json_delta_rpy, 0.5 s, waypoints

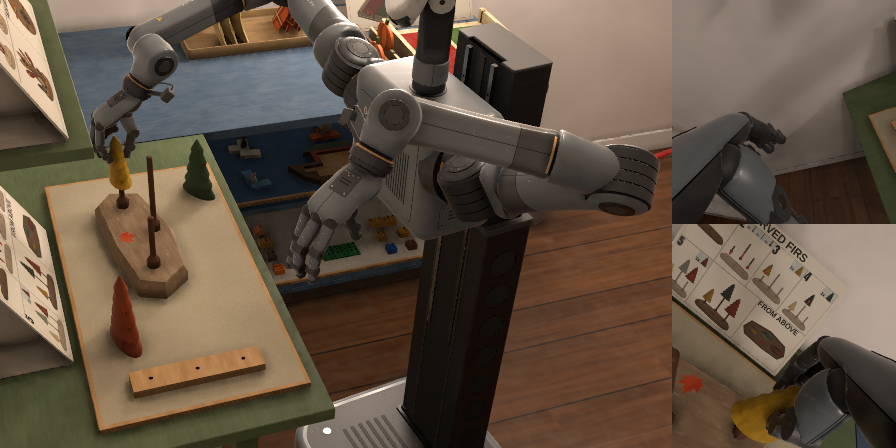R 527 -412 183, 0 4 -100, 100 -6 0, 21, tips 17 27 123, 25 63 124, 6 64 124, -13 42 57. L 416 314 417, 0 0 -100, -96 -28 0, 96, tips 17 13 122, 29 -106 123, 6 -107 125, -18 -107 121. Camera 964 1304 1297, -40 -70 -59, -89 46 5

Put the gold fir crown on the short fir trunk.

{"right": {"position": {"x": 0.2, "y": 0.2, "z": -8.4}, "grip": 0.06, "thumb": {"thumb_x": 0.8, "thumb_y": 11.3, "thumb_z": -2.5}, "index": {"index_x": -1.0, "index_y": -6.5, "index_z": -1.9}, "middle": {"middle_x": 0.0, "middle_y": -6.5, "middle_z": -2.9}, "ring": {"ring_x": 0.2, "ring_y": -0.7, "ring_z": 0.5}}, "left": {"position": {"x": 0.1, "y": 0.2, "z": 0.0}}}
